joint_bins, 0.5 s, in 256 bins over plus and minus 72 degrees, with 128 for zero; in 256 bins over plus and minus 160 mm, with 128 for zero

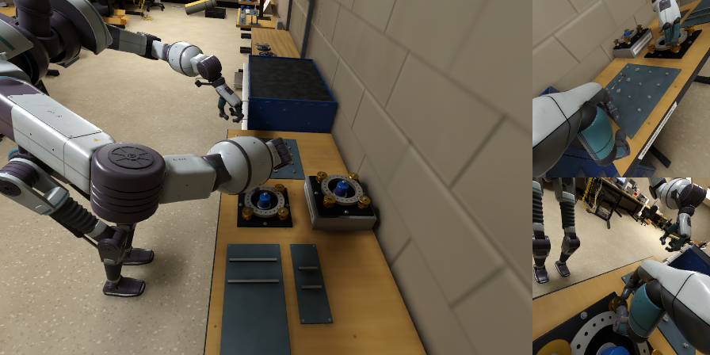R joints 103 37 -101 83 123 -65 -87, 690 -100 850, 1 0 -100, -49 87 -1, 6, tips 24 39 133, 26 77 136, 9 54 93. L joints 46 67 -35 124 54 -59 23, 604 293 904, 0 0 -100, -91 42 0, 9, tips 24 -37 133, 27 -79 135, 8 -54 93. Torso joints 481. Base. Camera 655 -836 1554, 10 74 -66, 99 -6 8

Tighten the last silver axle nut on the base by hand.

132 106 120 114 113 78 48 13 128 128 128 128 128 128 128 128 128 128 128 128 128 128 128 128 19 128 128 128 128 128 128 128 128 128 129 128 128 128
